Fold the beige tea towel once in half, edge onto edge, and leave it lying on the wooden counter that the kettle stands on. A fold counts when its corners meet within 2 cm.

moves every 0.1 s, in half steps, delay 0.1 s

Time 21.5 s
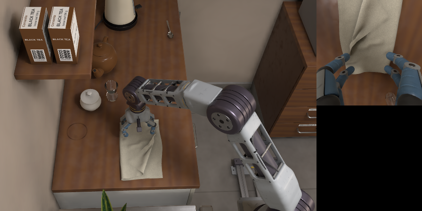C555 R492815449502600500401502489083t518448647i518547647m482544647r482455647e558707400

R480500448500526500500t500509500i500489500m500488500r500512500
R480500448500526500500t500509500i500489500m500488500r500512500
R480502448498524500500t500509500i500488500m500488500r500512500
R480504450498524500500t500509500i500488500m500488500r500512500
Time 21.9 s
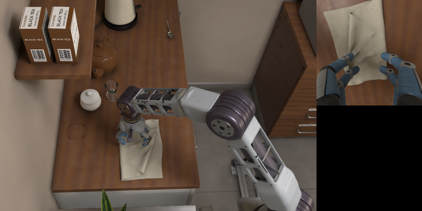C555 R488815437503600500400503509060t518458647i518534647m482531647r482468647e556706395

R483506454500526500500t500510500i500488500m500489500r500511500
R485510455500526500500t500511500i500494500m500494500r500506500
R486510461500524500500t500511500i500494500m500496500r500504500
R486512467500524500500t500511500i500496500
